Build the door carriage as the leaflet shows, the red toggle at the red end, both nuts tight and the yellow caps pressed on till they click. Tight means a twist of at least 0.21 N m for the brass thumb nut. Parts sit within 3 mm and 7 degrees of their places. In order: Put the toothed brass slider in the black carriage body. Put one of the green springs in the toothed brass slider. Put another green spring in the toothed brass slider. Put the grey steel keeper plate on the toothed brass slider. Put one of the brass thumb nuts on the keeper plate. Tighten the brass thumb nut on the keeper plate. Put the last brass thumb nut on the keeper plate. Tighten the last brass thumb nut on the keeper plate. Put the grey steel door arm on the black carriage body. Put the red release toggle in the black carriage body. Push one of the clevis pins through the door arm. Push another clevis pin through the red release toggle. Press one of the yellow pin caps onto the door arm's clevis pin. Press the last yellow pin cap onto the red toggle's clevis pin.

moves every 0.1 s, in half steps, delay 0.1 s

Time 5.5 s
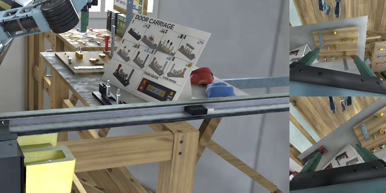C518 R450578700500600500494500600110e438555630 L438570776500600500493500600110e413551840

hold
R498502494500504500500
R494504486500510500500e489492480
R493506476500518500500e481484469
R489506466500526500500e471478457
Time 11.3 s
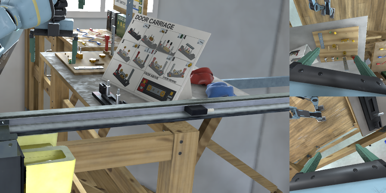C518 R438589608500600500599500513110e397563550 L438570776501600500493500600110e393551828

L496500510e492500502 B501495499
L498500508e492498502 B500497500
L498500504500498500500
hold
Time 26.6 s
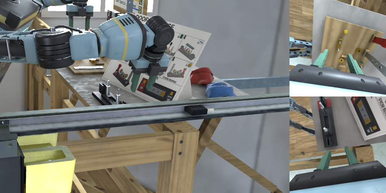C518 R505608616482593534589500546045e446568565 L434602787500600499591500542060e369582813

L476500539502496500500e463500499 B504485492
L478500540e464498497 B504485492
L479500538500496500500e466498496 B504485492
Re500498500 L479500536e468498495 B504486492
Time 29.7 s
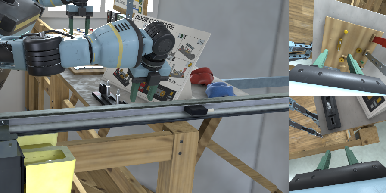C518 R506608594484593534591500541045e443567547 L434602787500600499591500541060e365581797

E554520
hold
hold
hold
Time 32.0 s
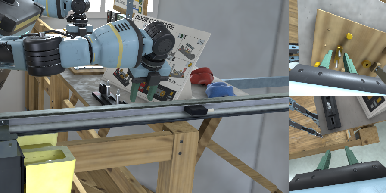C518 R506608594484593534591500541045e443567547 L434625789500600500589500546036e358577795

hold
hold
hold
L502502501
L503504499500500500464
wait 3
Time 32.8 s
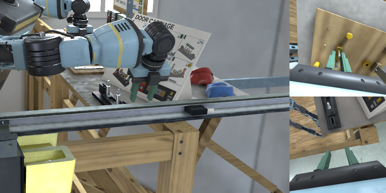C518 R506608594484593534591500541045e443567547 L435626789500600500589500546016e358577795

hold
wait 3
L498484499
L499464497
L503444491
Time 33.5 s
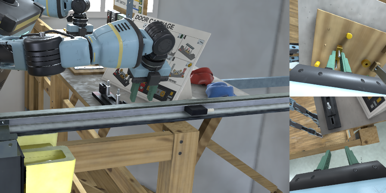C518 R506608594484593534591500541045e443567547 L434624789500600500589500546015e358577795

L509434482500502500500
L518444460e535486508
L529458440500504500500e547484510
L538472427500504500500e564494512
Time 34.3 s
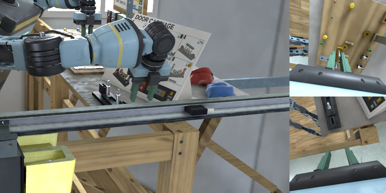C518 R506608594484593534591500541045e443568547 L446607766500600500591500542015e378575799

L534494415
L532498414
L533500412e593502482
L534502410e593496477
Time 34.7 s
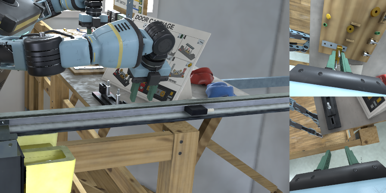C518 R506608594484593534591500541045e443568547 L454606747500600500591500542015e398576797

L530502409
L522502406
L517500402
L514498405
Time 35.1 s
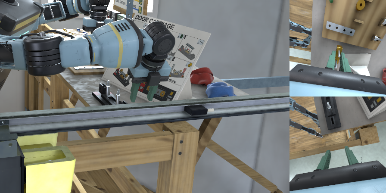C518 R506608594484593534591500541045e443567547 L460606727500600500591500542015e419575791

L515498410
L515498410e573484443
L515498408e568476439
L520496407e563468435
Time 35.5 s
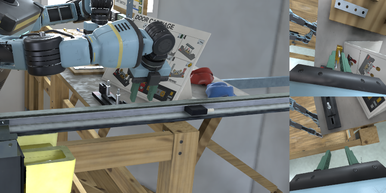C518 R506608594484593534591500541045e443567547 L463606707500600500591500542015e437574779

L524498409e558468431
L527500410e556480426
L528498408e553488421
L528500408e547490419
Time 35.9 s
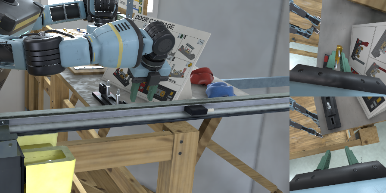C518 R506608594484593534591500541045e443567547 L469606685500600500591500542015e453568758

L527500410
L529500411
L529500411
L529500411
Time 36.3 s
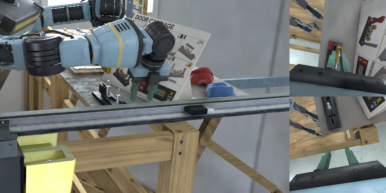C518 R506608594484593534591500541045e443567547 L475606668500600501591500542015e460567744

L527502412
L523502421
L519500433e507490432
L515498450
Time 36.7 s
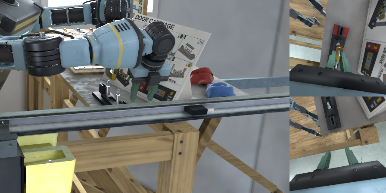C518 R506608594484593534591500541045e443567547 L480607650500600501591500542015e464566726

L511498463
L506500483
L502498494
hold
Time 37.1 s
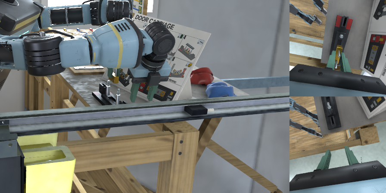C518 R506608594484593534591500541045e443567547 L482607644500600500591500542015e465565718

hold
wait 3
L499510502
L499524504
L501540504
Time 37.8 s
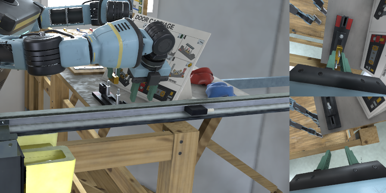C518 R506608594484593534591500541045e443567547 L482609644500600500591500542015e465567718

L503550503
L503552503
L501542503
L499532502
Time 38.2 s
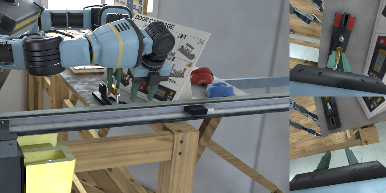C518 R506608594484593534591500541045e443567547 L482619645500600500591500542015e465573719

L499522502
L500512500
hold
hold
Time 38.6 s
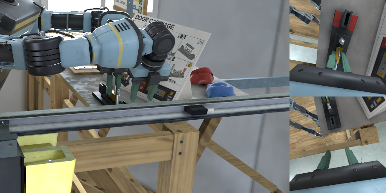C518 R506608594484593534591500541045e443567547 L482623645500600500591500542015e466575720

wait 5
L497500501
L497502501
L499504502
L499504502
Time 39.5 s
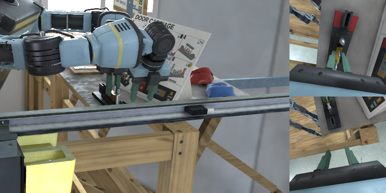C518 R506608594484593534591500541045e443567547 L482623645500600500591500542015e466575720

L500504500
L500504500
L498504499
L498508499
L500498500
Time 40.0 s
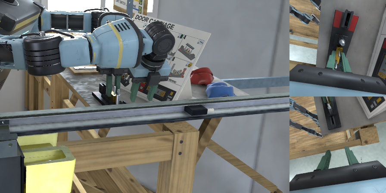C518 R506608594484593534591500541045e443567547 L482624645500600500591500542015e466575720

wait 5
L498500499
hold
L501500498
hold
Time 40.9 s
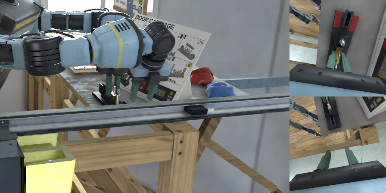C518 R506608594484593534591500541045e443567547 L482624645500600500591500542015e466575720

L500502500
hold
L499502502
L500504500
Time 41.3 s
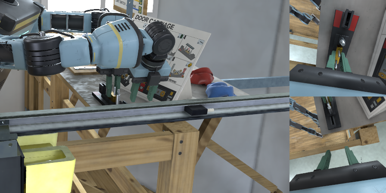C518 R506608594484593534591500541045e443567547 L482624645500600500591500542015e466575720

L500504500
L500504500
L500506500
L500506500
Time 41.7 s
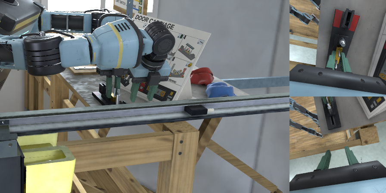C518 R506608594484593534591500541045e443567547 L482625645500600500591500542015e466576720

L500504500
L500508500
L500500500
hold
hold
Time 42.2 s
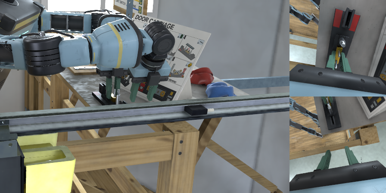C518 R506608594484593534591500541045e443567547 L482626645500600500591500542015e466577720

hold
hold
hold
L500500500500500500515
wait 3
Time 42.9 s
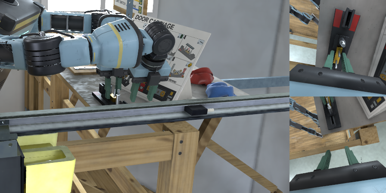C518 R506608594484593534591500541045e443567547 L482626645500600500591500542030e466577720

hold
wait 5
L500482500
L500462500
L499440504
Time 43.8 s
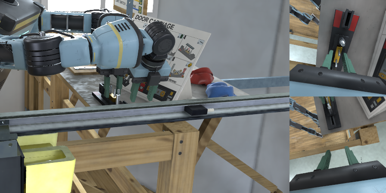C518 R506608594484593534591500541045e443567547 L482623645500600500591500542030e466576720

L497432509
L491442531
L483462554
L480478576e489488574
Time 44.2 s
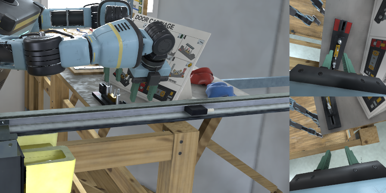C518 R506608594484593535591500541045e443567547 L481611649501600500591500542030e465570722

L476488587e483490585
L472494592
L468498592
L469500593
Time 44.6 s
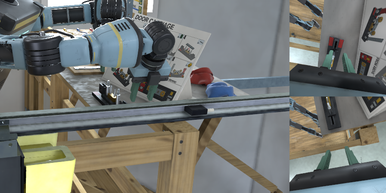C518 R506608594484593535591500541045e443567547 L475608668501600500591499542030e461568740

L472496592
L472496592
L471498594
L474502593498500499500
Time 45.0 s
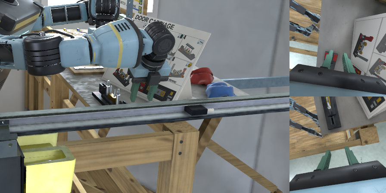C518 R506608594484593534591500541045e443567547 L469608688501600500591499542030e453570759

L476502591496500499500e430506584
L479502590496500499500e423502579
L480502588496500499500
L480506588494500498500
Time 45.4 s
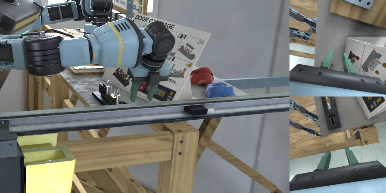C518 R506608594484593534591500541045e443567547 L464608708502600497591499542030e438572777

L482508589494500498500
L479508590494500498500
L475506591494500498500
L465508583496500499500
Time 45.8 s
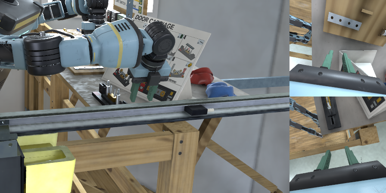C518 R506608594484593534591500541045e443567547 L459609727504600492591500541030e417575791

L454512577498500499500
L441514571
L434516566500500500500
L429518564e377504506
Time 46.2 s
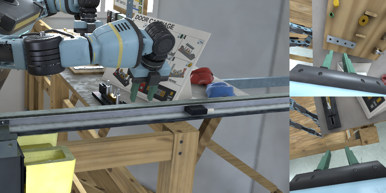C518 R506608594484593535591500541045e443567547 L448612743505599490591500541030e393575798

L428520561e376510497
L434526555
L442534550
L460542535
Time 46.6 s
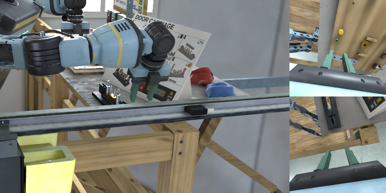C518 R506608594484593534591500541045e443567547 L433617756505599490591500541030e367577797

L479548518
L491544507
L497534503
L499518502
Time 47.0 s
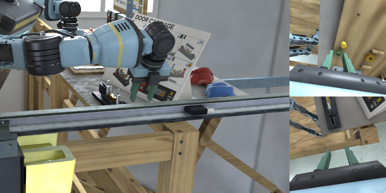C518 R506608594484593534591500541045e443567547 L429627759505599490591500541030e356576795

L500506500
hold
hold
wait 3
L501496503
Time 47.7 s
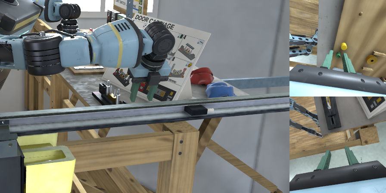C518 R506608594484593534591500541045e443567547 L429628759505599490591500541030e355575794

L503494503500500500497
hold
L500500500500500500497
L500500500
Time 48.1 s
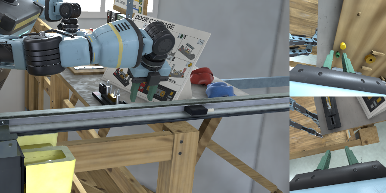C518 R506608594484593534591500541045e443567547 L429627760505599490591500541024e356575795

L500500500500500500497
hold
L500500500500500500497
hold
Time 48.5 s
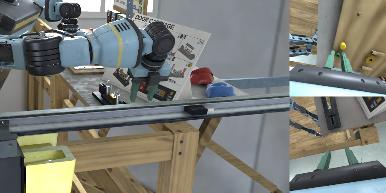C518 R506608594484593534591500541045e443567547 L429627760505599490591500541018e356575795

L500500500500500500497
hold
L500500500500500500497
hold
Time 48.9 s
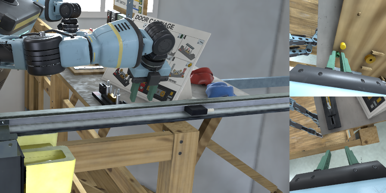C518 R506608594484593534591500541045e443567547 L429627760505599490591500541012e356575795

L500500500500500500497
hold
hold
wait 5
L500482500e502508501
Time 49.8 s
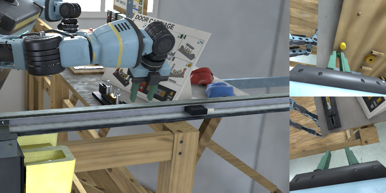C518 R506608594484593534591500541045e443567547 L429627760505599490591500541012e356575795

L501462498e506508502
L506446496e520504505
L515440488e535498510
L533452471e564496516
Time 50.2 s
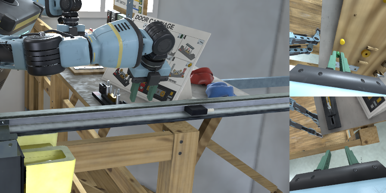C518 R506608594484593534591500541045e443567547 L431617759505599490591499541012e359576796

L552470455e598496517
L564480444
L568482439
L566484438
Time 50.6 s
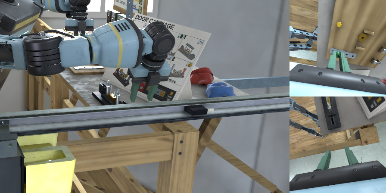C518 R506608594484593534591500541045e443567547 L441612749504599491591500541012e375576799

L564484440
L560484438
L554486432
L542490423
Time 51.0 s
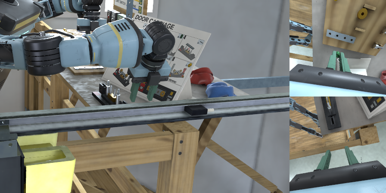C518 R506608594484593534591500541045e443567547 L455608736504599490591500541012e400575797

L529494417e590492466
L523496415
L522494412
L521494410
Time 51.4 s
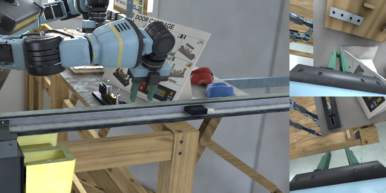C518 R506608594484593534591500541045e443567547 L461607718504599491591500541012e421574789

L521494410
L520496412
L522498412e567486435
L525504411
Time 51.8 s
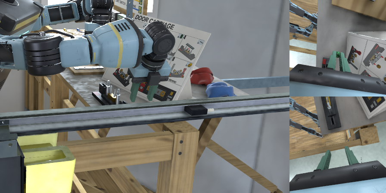C518 R506608594484593534591500541045e443567547 L466606699504599491591500541012e439573776

L525506409
L525508409
L527504412
L527502412
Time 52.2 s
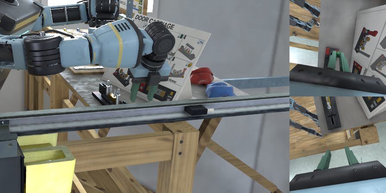C518 R506608594484593534591500541045e443567547 L472607679504599491591500541012e453571760

L527502412
L527500412e531490418
L527500412e525486416
L527500412
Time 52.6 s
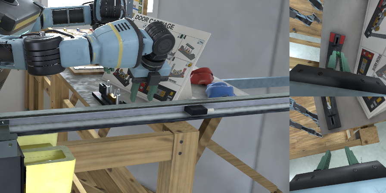C518 R506608594484593534591500541045e443567547 L478607660504599491591500541012e461570742

L526504414
L523508430
L518514449
L511518470
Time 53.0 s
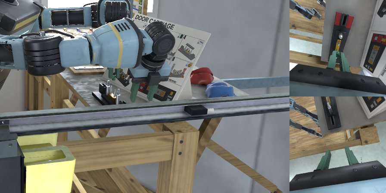C518 R506608594484593534591500541045e443567547 L483608644504599491591500541012e465569724

L503520484
L502514494
hold
L500500500
